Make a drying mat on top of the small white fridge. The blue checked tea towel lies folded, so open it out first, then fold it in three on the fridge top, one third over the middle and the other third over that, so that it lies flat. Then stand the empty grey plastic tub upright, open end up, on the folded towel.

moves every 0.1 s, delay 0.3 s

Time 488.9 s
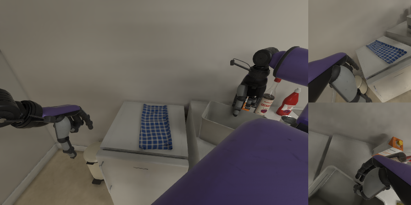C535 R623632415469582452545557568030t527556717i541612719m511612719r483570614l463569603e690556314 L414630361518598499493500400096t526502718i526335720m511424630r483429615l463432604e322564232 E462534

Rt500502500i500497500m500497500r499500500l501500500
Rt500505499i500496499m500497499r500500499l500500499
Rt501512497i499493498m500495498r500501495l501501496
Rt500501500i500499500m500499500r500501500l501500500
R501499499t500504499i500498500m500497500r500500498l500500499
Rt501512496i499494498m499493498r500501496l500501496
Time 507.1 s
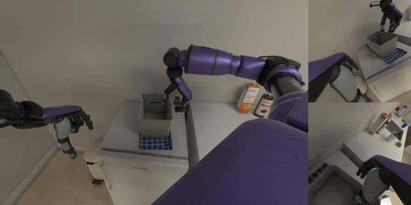C535 R528636439461592500592539501073t526533717i542631719m511632719r483570615l463568604e633557386 L414630361518598499493500400096t526502718i526335720m511424630r483429615l463432604e322565231 E462534

R504470495499494498500t500496500i500504500m500503500
R510473491500492498500t500494500i500505500m500505500
R516475486500489498500t500496500m500504500
R522479481500487498500t500492500i500508500m500508500e506491495
R525480480500487497500t500498500i500502500m500502500e510486493
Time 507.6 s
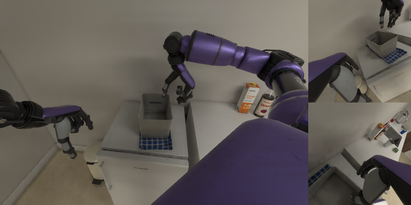C535 R529616437463593496592537509083t526527717i542637719m511637719r483570615l463568604e633551386 L414630361518598499493500400096t526502718i526335720m511424630r483429615l463432604e322565231 E462534

R526483480500487497500t500491500i500508500m500508500e513487491
R526484480500486497500t500492500i500507500m500507500e513488490
R527488480500487498500
R527491479500488498500t500494500i500506500m500506500e513496489
R525495480499489498500t501494500i500506500m500506500
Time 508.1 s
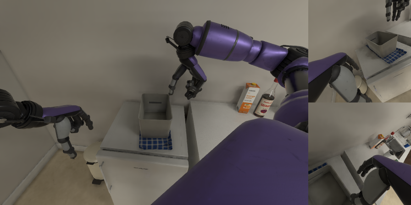C535 R542606427469594490589533532104t526517717i542647719m511647719r483570615l463568604e646546377 L414630361518598499493500400096t526502718i526335720m511424630r483429615l463432604e322565232 E462534

R521496483499491498500t501494500i500506500m500506500e507497493
R519498486499493498500
R515497490499494498500e500496499
hold
R502498497
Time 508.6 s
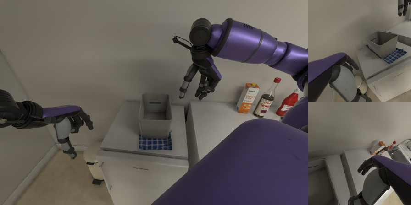C535 R554603418474595485581530551123t526507717i542657719m511657719r483570615l463568604e658548367 L414630361518598499493500400096t526502718i526335720m511424630r483429615l463432604e322565232 E462534

R500500499e487488511 L500500499
hold
hold
Re489487508
hold
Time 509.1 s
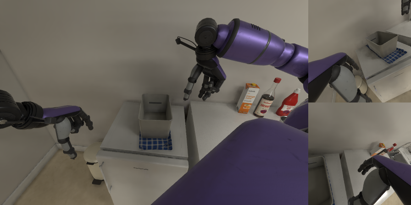C535 R557603416476596484579529554124t527507717i542657719m511657719r483570615l463568604e660548365 L414631361518598499493500400096t526502718i526335720m511424630r483429615l463432604e322565231 E462534

hold
Re491483507 L501498499
hold
hold
Re491483507
